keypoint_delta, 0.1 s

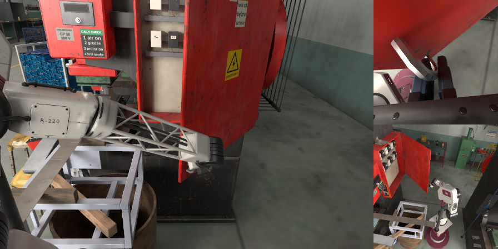R 57 580 796, -24 74 62, 93 0 36, 10. Camera 1714, 2 44 90, 100 -5 0

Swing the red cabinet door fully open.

R548502466510496507491496500
